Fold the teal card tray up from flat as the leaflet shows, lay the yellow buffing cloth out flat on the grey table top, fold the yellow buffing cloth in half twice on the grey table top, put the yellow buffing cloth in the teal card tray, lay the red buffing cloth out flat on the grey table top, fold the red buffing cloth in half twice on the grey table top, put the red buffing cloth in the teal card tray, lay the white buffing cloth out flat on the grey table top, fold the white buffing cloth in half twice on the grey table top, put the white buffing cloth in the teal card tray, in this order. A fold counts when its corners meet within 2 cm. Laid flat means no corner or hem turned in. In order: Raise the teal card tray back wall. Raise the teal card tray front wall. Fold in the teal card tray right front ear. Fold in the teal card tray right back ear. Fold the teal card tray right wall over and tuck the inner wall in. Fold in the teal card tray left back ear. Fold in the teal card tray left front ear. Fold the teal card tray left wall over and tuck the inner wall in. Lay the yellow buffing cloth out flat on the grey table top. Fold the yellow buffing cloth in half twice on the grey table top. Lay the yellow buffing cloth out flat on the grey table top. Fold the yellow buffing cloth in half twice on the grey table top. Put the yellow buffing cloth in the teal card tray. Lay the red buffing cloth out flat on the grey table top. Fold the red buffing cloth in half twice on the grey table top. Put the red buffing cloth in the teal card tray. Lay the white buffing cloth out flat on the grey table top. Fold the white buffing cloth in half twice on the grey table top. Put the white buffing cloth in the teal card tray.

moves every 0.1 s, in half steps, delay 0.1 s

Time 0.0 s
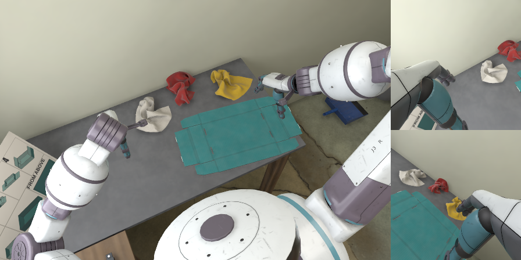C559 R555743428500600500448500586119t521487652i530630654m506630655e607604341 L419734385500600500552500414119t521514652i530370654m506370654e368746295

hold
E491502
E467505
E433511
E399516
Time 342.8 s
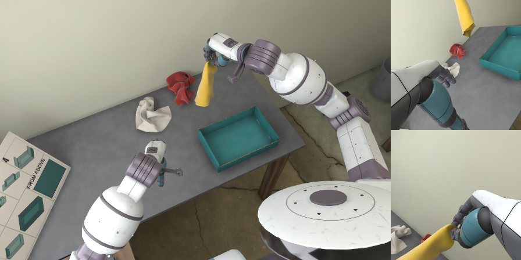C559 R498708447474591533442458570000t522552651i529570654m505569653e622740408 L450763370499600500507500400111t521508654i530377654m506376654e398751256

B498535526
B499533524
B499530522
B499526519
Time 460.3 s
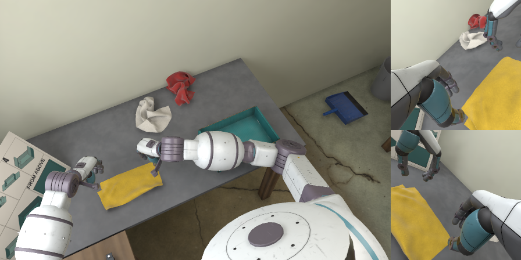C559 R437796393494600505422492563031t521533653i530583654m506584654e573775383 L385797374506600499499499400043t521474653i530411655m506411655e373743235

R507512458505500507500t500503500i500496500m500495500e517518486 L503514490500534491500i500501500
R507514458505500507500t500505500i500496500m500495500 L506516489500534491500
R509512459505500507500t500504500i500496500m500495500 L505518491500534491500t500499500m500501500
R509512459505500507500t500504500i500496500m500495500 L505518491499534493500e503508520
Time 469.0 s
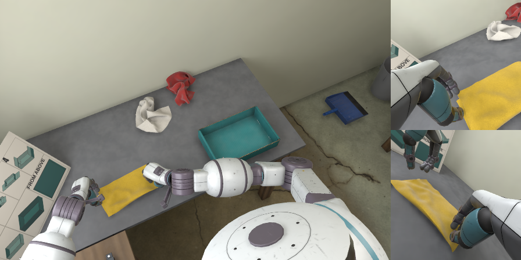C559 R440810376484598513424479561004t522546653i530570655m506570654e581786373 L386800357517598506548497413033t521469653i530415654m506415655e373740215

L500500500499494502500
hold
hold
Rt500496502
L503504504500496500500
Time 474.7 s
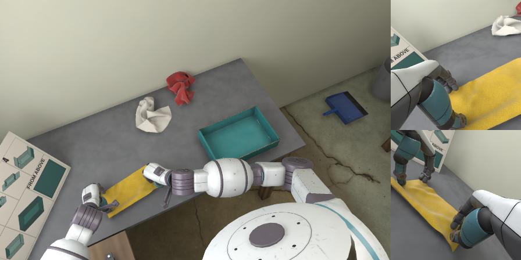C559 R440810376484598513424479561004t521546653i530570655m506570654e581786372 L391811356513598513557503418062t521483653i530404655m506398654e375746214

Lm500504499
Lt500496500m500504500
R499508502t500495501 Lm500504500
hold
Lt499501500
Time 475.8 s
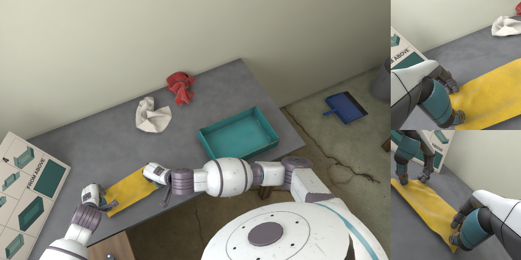C559 R440808376484598513424479561015t521538654i530573655m506573654e580785373 L391808355514598512557503418050t521476653i530409655m506403654e375744213

R500506500500500500500i500505500m500505500 L502508501500500500500i500494500
Rt500501499i500504500m500504500
hold
hold
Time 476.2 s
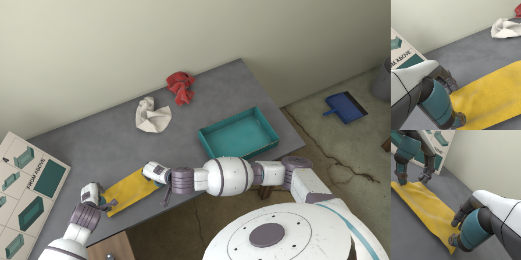C559 R440808376484598513424479561019t521538654i530577655m506578654e581786373 L391808355514598512556502417058t521482653i530403655m506402655e375745213

hold
R501494498498502499500t500502500i500498500m500499500 L499490497
R501486498t500500501i501500500m500500501 L496480495499502502500
R499476497499494497500t500499500i500501500m500500501 L490468490497510505500
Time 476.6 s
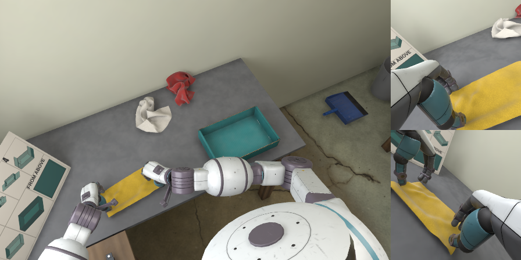C559 R440807376484598513424479562019t521538653i530577655m506578654e580786373 L391807355514598512557503418059t521482653i530402655m506402655e375745213

R497472496498484495500t500498500i500502500m500501500e496472528 L485460485496520507500
R496468500497478494500t500495500i500505500m500504500 L480454482495526509500
R494470499495476493500t500499500i500501500m500501500 L475454479495530509500
R494472499495474493500t500497500i500503500m500503500 L474454477495530509500
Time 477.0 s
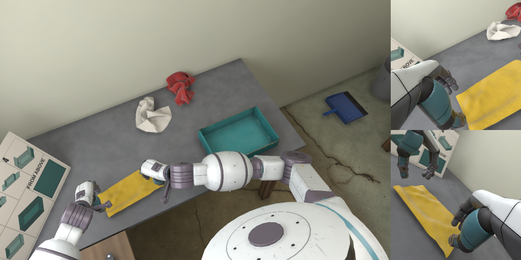C559 R440801376486598510418482554023t521536653i530580655m506579655e579781377 L388799352510599509546503411059t521482653i530402655m506402655e373738210

R494472499497474494500t500499500i500501500m500501500 L474452477493530508500
R494472499496476495500t500496500i500504500m500504500 L476452478493530508500
R492472498494476494500t500499500i500501500m500501500 L476454478493530508500i500501500
R494478499496480495500t500497500i500503500m500503500 L478462481495524509500
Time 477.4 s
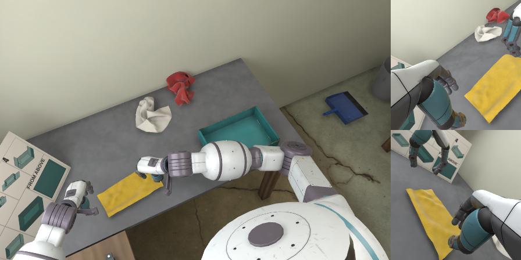C559 R438795375489599506409488539028t521534654i530582655m506582655e578774383 L382789347504600503525502403059t521482653i530402655m506402655e372729206

R496482500497486496500t500494500i500506500m500506500 L484472487497518505500
R500492500497492496500t500491500i500509500m500509500 L492486493497510501500
Rt500492500m500508500 L496494498
hold
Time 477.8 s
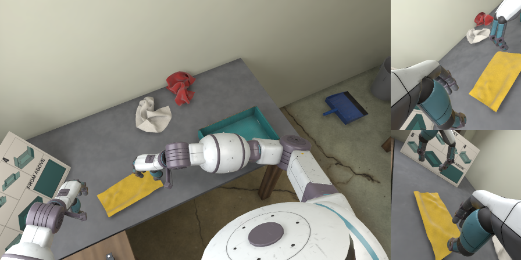C559 R438792375492600502404492528044t521526654i530591655m506590655e576770387 L379783344500600500511500401059t521482653i530403655m506402655e371725204

L500500500
R498500499t501500500m500499500
R494502499500494500500t500499500i500501500m500500499e497492505
R486506497500486500500
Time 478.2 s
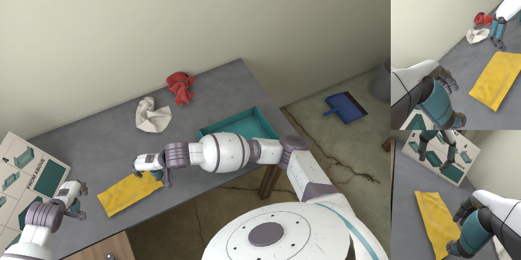C559 R437792374492600502404492527049t521523653i530593655m506593655e576769387 L379783344500600500511500401059t521482653i530403655m506402655e371725204

R478508495501478498500t500498500i500502500m500502500
R473512492501470498500t500499500i500501500
R470512493499468497500t500498500i500503500m500503500
R470512493499468497500t500499500i500501500m500501500
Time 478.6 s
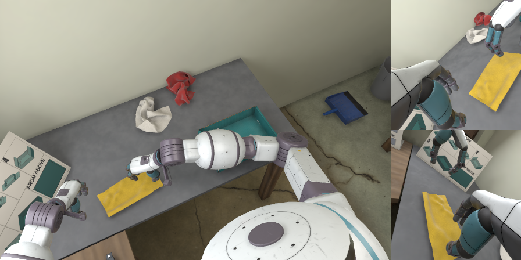C559 R433794373493600502401493511052t521522653i530594655m506594655e573767388 L379783344500600500511500401059t521482653i530403655m506402655e371725204

R473512492501466498500t500497500i500503500m500503500
R473514492501466498500t500499500i500501500m500501500
R472512494499468497500t500497500i500503500m500503500
R473514492500468496500t500499500i500501500m500501500
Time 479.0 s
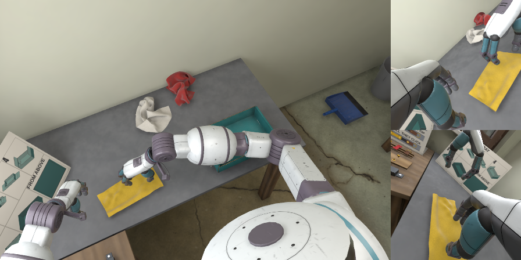C559 R427796371495600501401495486057t521520653i530597655m506597654e567764390 L379783344500600500511500401059t521482653i530403655m506402655e371725204

R471512491500468496500t500496500i500503500m500503500
R470510493499468497500t501499500i500501500m500501500
R471512491499466497500t501497500i500503500m500503500e453484502
R473514492501468498500t500499500i500501500m500501500
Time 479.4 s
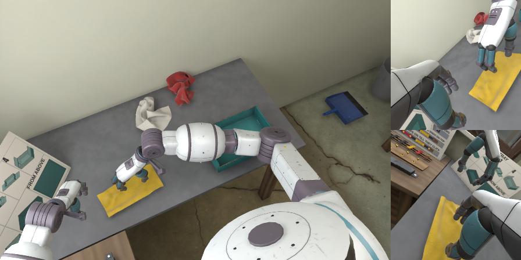C559 R421799370498600500407498463062t521517653i530599655m505599654e557762390 L379783344500600500511500401059t521482653i530403655m506402655e371725204

R473518492501472498500t500497500i500503500m500503500
R476522494499476497500
R482530495499486497500
R490536497
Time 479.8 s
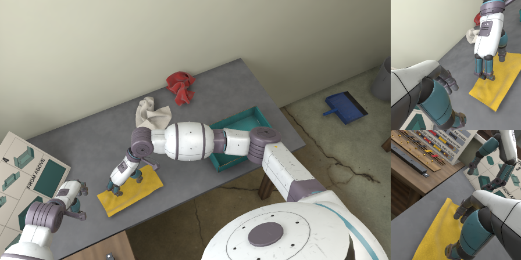C559 R415803368499600500416499445067t521514654i530602655m505602654e548760389 L379783344500600500511500401059t521482653i530403655m506402655e371725204

R494534499
R497524501502500501500
R498514499
hold
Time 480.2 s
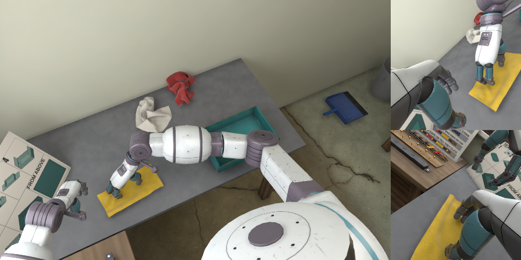C559 R414810368500600500417500445068t521514654i530602655m505602654e546762387 L379783344500600500511500401059t521482653i530403655m506402655e371725204

hold
hold
R500502500
R500504500
R500508500
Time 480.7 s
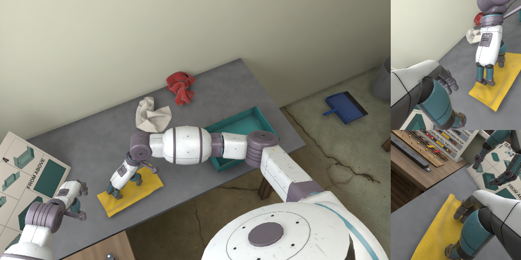C559 R414810368500600500417500445068t521514654i530602655m505602654e546763387 L379783344500600500511500401059t521482653i530403655m506402655e371725204

R500510500
R500510500
R500510500
hold
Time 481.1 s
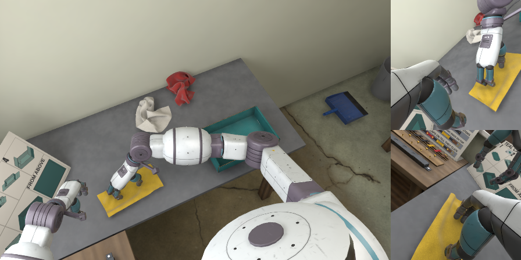C559 R414811368499600501417500445068t521514653i530602655m505602654e546763387 L379783344500600500511500401059t521482653i530403655m506402655e371725204

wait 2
R502510501i499500500
R502510501501500498500
Rm501500501
R501510503t500502500i500498500m501499501
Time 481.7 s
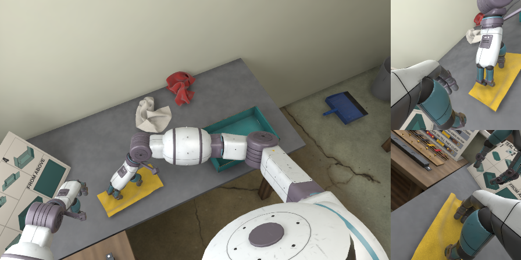C559 R414811368500600501417500445068t521514653i530602655m505602654e546763387 L379783344500600500511500401059t521482653i530403655m506402655e371725204

Rm500499500
Rt500510500i500494500m500497500
Rt501517498i500490499m500494499
R502510501t501522497i500487499m500493499
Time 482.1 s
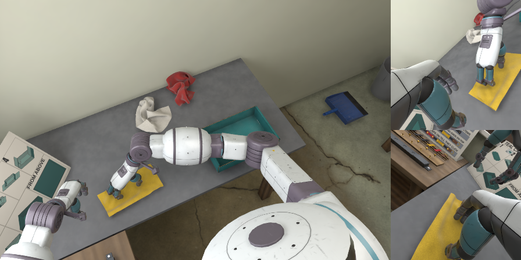C559 R414811368500600501417500445057t521521653i529597654m506599654e546763387 L379783344500600500511500401059t521482653i530403655m506402655e371725204

Rt502522496i500485498m500491499
Rt501513498i500488499m500491500
Rt500505500i500491499m500493500
R502510501t499500501i500496500m500495500
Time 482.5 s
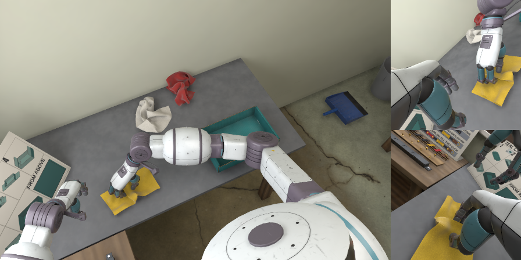C559 R414812368499600501417500445024t523541650i529582653m506588653e546763387 L379783344500600500511500401059t521482653i530403655m506402655e371725204

Rt499498501m500496500
Rt499496501i500500501m500497501
Rt499495501i500501501
R503510504
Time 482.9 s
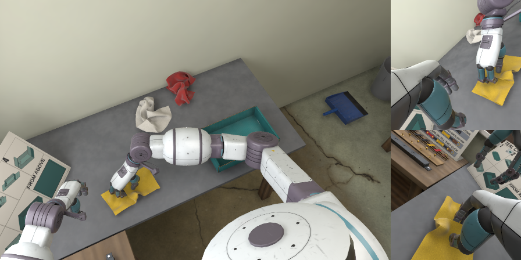C559 R414812368499600501417500445024t522538651i529581653m506584653e546763387 L379783344500600500511500401059t521482653i530403655m506402655e371725204

Rt500496501i500502501m500500501
Rt500496502i501503501
Rt500496502i500504501m500502501
Rt500502500i500499500m500499500
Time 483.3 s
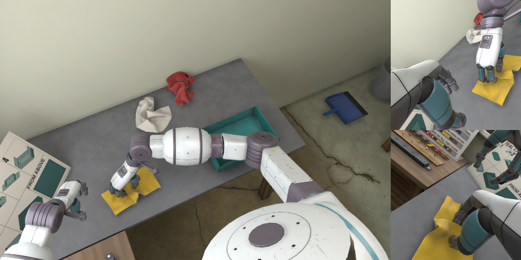C559 R414811368499600501417500445026t522537652i530582654m506584654e546763387 L379783344500600500511500401059t521482653i530403655m506402655e371725204

Rt500508498i500494499m500497499
Rt501513497i500491498m500495499
R502510501t502519494i500486496m500493498
Rt502516495i500488497m500493499
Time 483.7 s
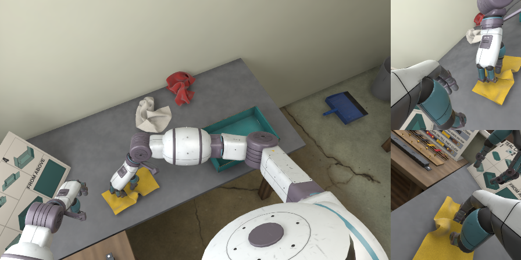C559 R414812368500600501417500445008t522549649i530575652m506579653e546763387 L379783344500600500511500401059t521482653i530403655m506402655e371725204

Rt501512496i500490497m500495499
R501508503t501509497m500496500
Rt501509497i500492498
R502510501m500497500
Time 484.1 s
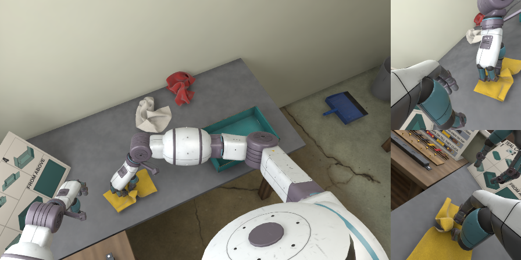C559 R414812368500600501417500445000t523553649i530572652m506574652e546763387 L379783344500600500511500401059t521482653i530403655m506402655e371725204

Rt500508498
Rt501510497i499491498m500497499
Rt501512496i499489497m500496499
Rt501513495i499489497m500495499
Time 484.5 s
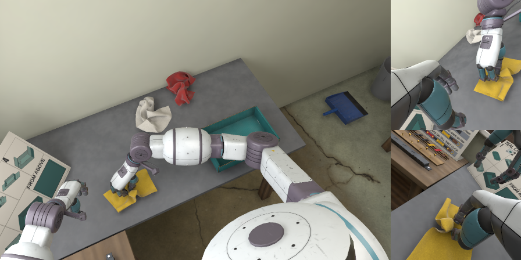C559 R414812368500600501417500445000t523552650i530571653m506573652e546763387 L379783344500600500511500401059t521482653i530403655m506402655e371725204

Ri500488496
Rt502515495
R501510503i500488496m500496499
hold
Rt501516494i499486495m501495498
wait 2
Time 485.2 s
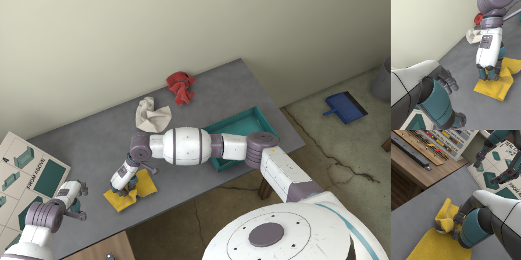C559 R414812368500600501417500445000t523552650i530571653m506571653e546763387 L379783344500600500511500401059t521482653i530403655m506402655e371725204

Rm500495498
R499498502500500500500
R501492503
R501476503501500498500
R499458502t502517493m500495498
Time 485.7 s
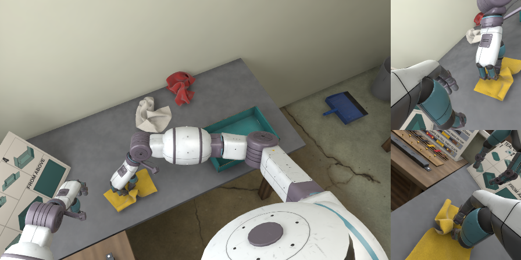C559 R414810368500600501417501445000t522552651i530571653m506570653e546762387 L379783344500600500511500401059t521482653i530403655m506402655e371725204

R498444499
R501444498i500485495
R500446500
R500446500
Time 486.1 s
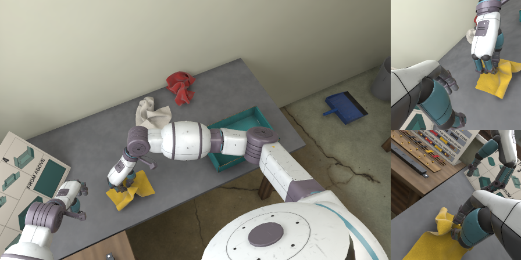C559 R414799368500600501417501445000t522552651i530571654m506570653e545759389 L379783344500600500511500401059t521482653i530403655m506402655e371725204

R500444500e494470515
R499444502i499485494
R500452500
R500462500498500499500
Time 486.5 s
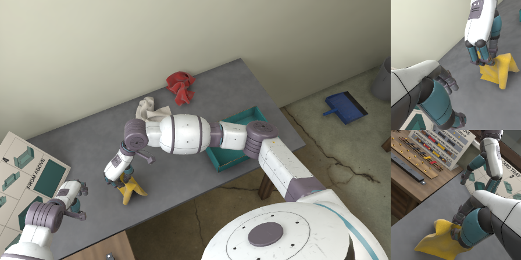C559 R414788368500600501417501445000t523552651i530570654m506570653e544753392 L379783344500600500511500401059t521482653i530403655m506402655e371725204

R500476500
hold
hold
hold
